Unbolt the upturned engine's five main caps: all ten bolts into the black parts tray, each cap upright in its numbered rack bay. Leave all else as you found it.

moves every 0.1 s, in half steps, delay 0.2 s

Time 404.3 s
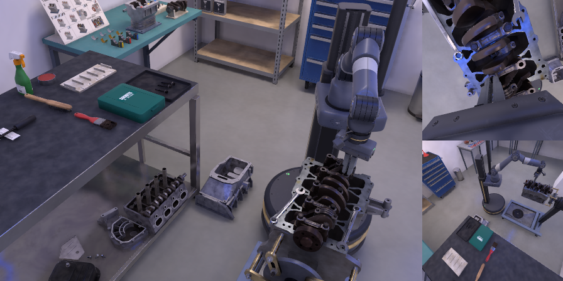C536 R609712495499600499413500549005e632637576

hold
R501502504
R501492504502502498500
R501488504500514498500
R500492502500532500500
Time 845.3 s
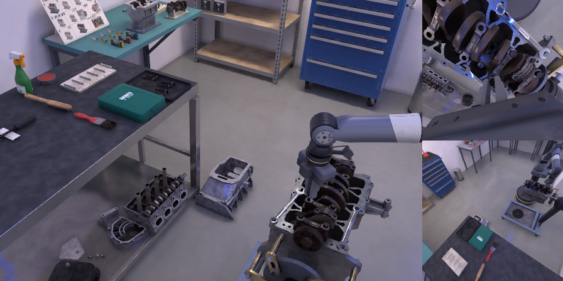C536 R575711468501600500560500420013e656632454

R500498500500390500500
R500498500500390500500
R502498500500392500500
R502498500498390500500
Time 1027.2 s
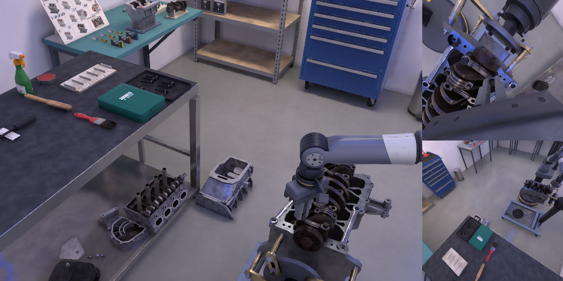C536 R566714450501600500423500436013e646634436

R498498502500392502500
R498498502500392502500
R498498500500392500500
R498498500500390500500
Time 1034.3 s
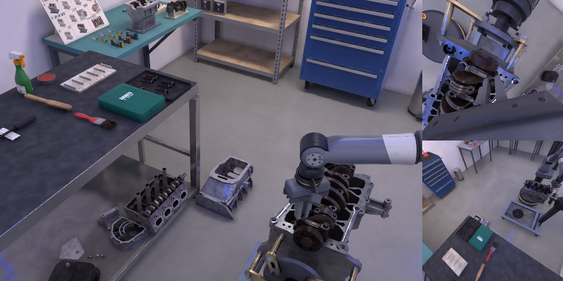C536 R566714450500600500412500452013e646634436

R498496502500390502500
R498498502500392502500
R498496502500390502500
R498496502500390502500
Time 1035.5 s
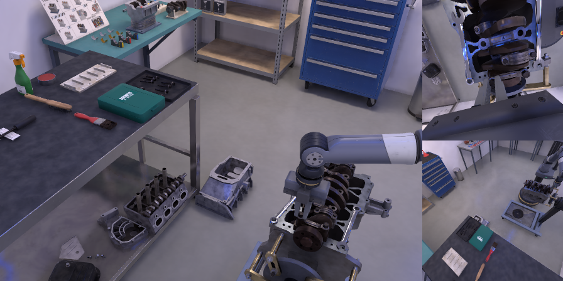C536 R566714451501600501597499477013e646634436

R500496498500390502500
R500496498498392500500
R500496498500392500500
R502496498500400502500
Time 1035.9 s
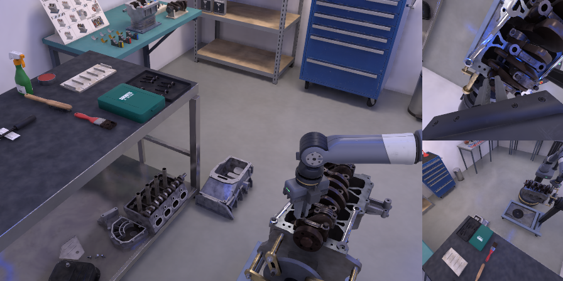C536 R565714451500600500583500555013e646634436

R502496498500436502500
R502496500500476500500
hold
hold
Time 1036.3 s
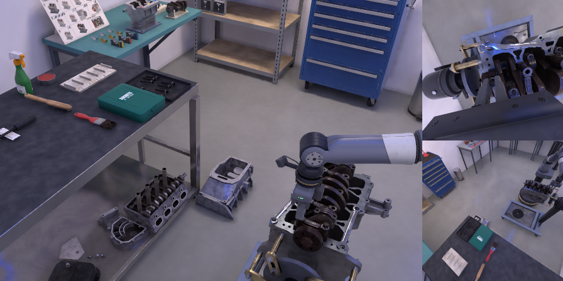C536 R565714451500600501539499592013e646634436

R502496500500500500514
R502496500500500500509
hold
hold
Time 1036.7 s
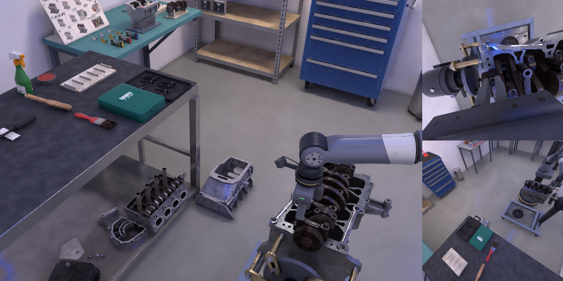C536 R565713451500600501539499592023e646634436

R504498501500508502500
R504498501500546502500
R504498501500586500500
R502500500498604500500
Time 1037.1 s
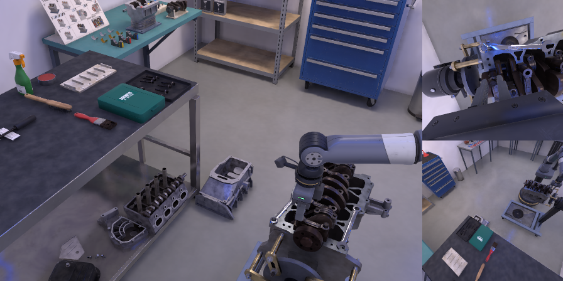C536 R565713451500600500544500590022e646634436

R502498500500606500500
R504498501500608500500
R502498498500608500500
R502496500500610500500
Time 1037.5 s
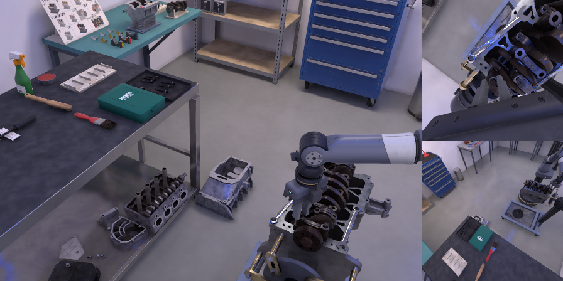C536 R565713451500600500597500525022e646634436

R502496500500608500500
R504498501500606500500
R504498501500606500500
R502498500500608500500
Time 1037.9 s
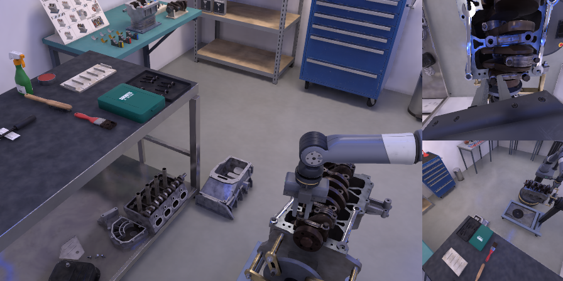C536 R565713450500600500590500456022e646634436

R502500500500608502500
R502500500500608500500
R504498501500606500500
R504498501500608500500
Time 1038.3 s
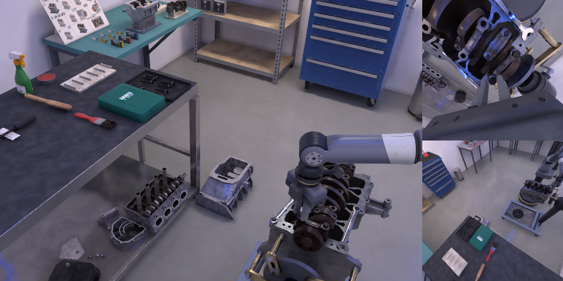C536 R565714450500600500530500405022e646634436

R504498501500608500500
R502498500500608500500
R502498500500606500500
R504498501500606502500
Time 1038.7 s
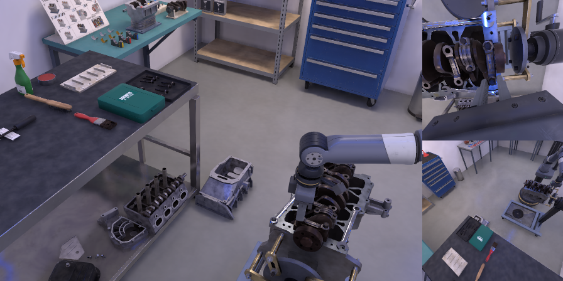C536 R565714450500600500443500418022e646634436

R504498501500606502500
R504496501500610500500
R502496500500608500500
R502498500500606500500
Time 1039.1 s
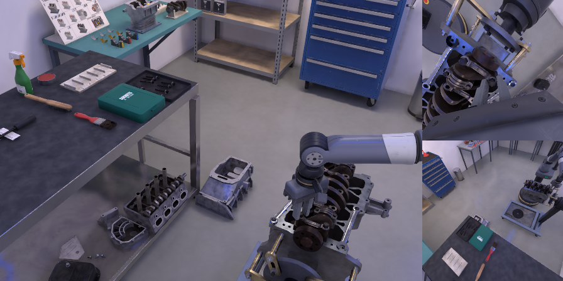C536 R565713450500600500401500484022e646634436

R502498500500606500500
R504498501500608500500
R504498501500602502500
R502498500500564502500
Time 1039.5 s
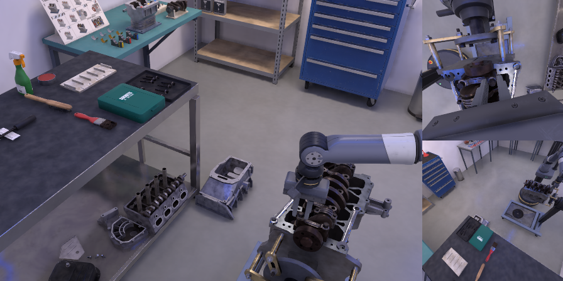C536 R565713450500600500414500551022e646634436

hold
hold
R504498501500500500478
hold
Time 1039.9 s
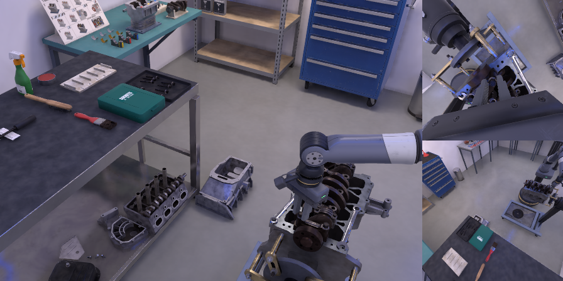C536 R565713450500600500440500580022e646634436

hold
hold
hold
hold
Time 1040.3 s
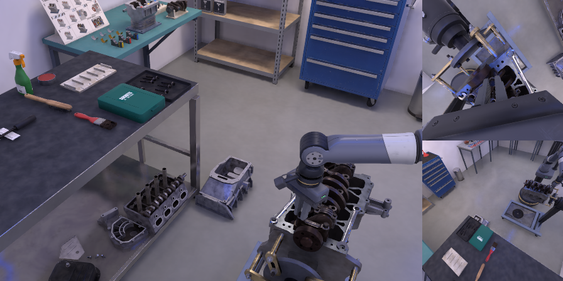C536 R565713450500600500440500580013e646634436

R502498502500454500500
R502498502500410500500
R502498502500396500500
R502498502500394500500
R502498502500390500500
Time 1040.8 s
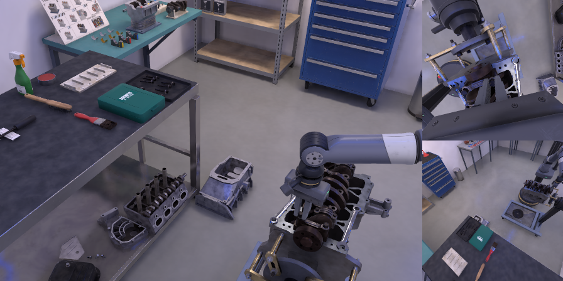C536 R565713450500600500408500540013e646634436

R501498504500390500500
R499498504500390500500
R499498504500392500500
R497498504500392502500
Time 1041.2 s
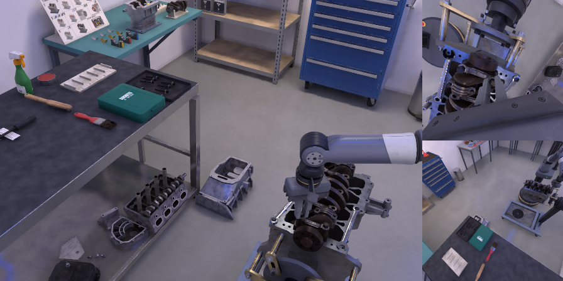C536 R566713450501600500412501452013e646634436

R498496502500392502500
R498498502500390502500
R498498502500392502500
R498498502500392502500
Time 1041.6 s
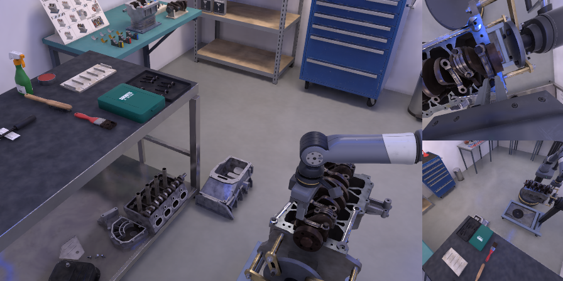C536 R566713450501600500465500406013e646634436

R498498502500392502500
R498498500500392502500
R498498500500390502500
R498498500500392502500
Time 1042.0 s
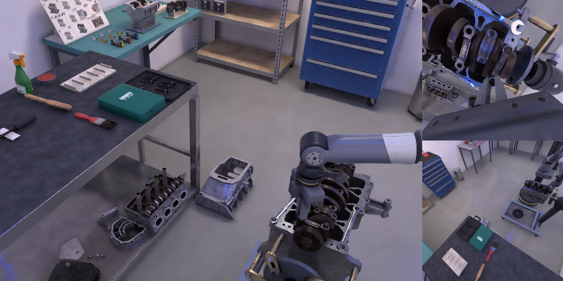C536 R566713451501600500543500410013e646634436

R498498500498392502500
R498498500498394502500
R500498500500392502500
R500498500500390502500
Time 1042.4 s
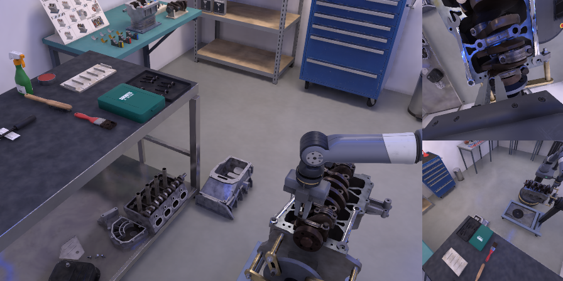C536 R566713451500600500595500467013e646634436

R500498498500392500500
R500498498500392500500
R500498498500392500500
R500498498500392500500
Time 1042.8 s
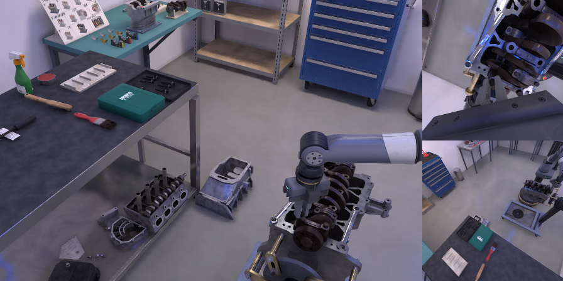C536 R566713451500600500588500547013e646634436

R500498498498400500500
R502498498498438500500
hold
hold
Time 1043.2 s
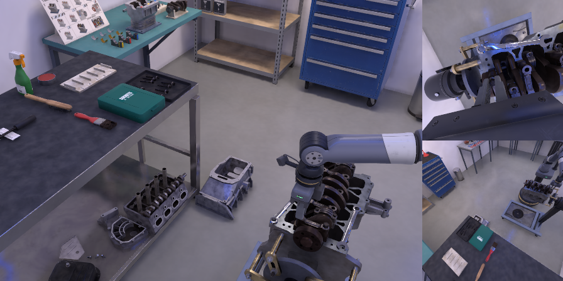C536 R565713451500600500540500592013e646634436

hold
R502498498500500500514
R502498498500500500509
hold
hold
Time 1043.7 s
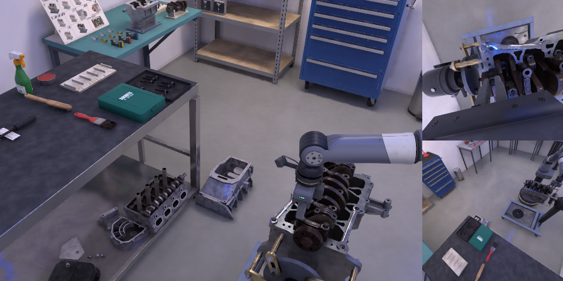C536 R565713450500600500539500592019e646634436

R502498502500524502500
R502498502500566502500
R504498501500596500500
R504498501500606500500
